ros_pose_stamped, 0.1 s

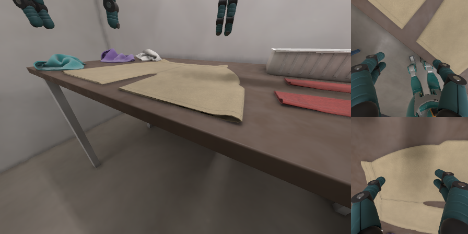R 517 -333 134, 1 -4 -100, -70 72 -3, 106, tips 0 -62 146, 12 61 147, -12 61 147. L 480 26 137, 0 0 -100, -33 -94 0, 103, tips 0 60 147, 12 -60 148, -12 -60 148. Base. Head -22 32. Camera 174 -34 97, 79 -32 -53, -38 -93 0
right_pose: {position: {x: 0.5168, y: -0.3327, z: 0.1341}, orientation: {x: 0.375, y: -0.927, z: 0.019, w: 0.005}}
right_gripper: {position: 0.1057}
right_thumb: {thumb_x: 0.0000, thumb_y: -0.0619, thumb_z: 0.1460}
right_index: {index_x: 0.0115, index_y: 0.0609, index_z: 0.1469}
right_middle: {middle_x: -0.0115, middle_y: 0.0609, middle_z: 0.1469}
left_pose: {position: {x: 0.4801, y: 0.0258, z: 0.1375}, orientation: {x: 0.986, y: -0.167, z: -0.002, w: 0.000}}
left_gripper: {position: 0.1030}
left_thumb: {thumb_x: 0.0000, thumb_y: 0.0600, thumb_z: 0.1470}
left_index: {index_x: 0.0115, index_y: -0.0600, index_z: 0.1476}
left_middle: {middle_x: -0.0115, middle_y: -0.0600, middle_z: 0.1476}
base: {forward: 0.0000, left: 0.0000, turn_left: 0.000}
head: {pan: -0.385, tilt: 0.557}

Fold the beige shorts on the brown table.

right_pose: {position: {x: 0.5296, y: -0.3466, z: 0.1261}, orientation: {x: 0.439, y: -0.898, z: 0.023, w: 0.006}}
right_gripper: {position: 0.1009}
right_thumb: {thumb_x: 0.0000, thumb_y: -0.0599, thumb_z: 0.1460}
right_index: {index_x: 0.0115, index_y: 0.0569, index_z: 0.1469}
right_middle: {middle_x: -0.0115, middle_y: 0.0569, middle_z: 0.1469}
left_pose: {position: {x: 0.4670, y: -0.0121, z: 0.1345}, orientation: {x: 0.980, y: -0.197, z: 0.002, w: 0.001}}
left_gripper: {position: 0.1011}
left_thumb: {thumb_x: 0.0000, thumb_y: 0.0600, thumb_z: 0.1450}
left_index: {index_x: 0.0115, index_y: -0.0577, index_z: 0.1470}
left_middle: {middle_x: -0.0115, middle_y: -0.0577, middle_z: 0.1470}
base: {forward: 0.0000, left: 0.0001, turn_left: 0.000}
head: {pan: -0.383, tilt: 0.557}
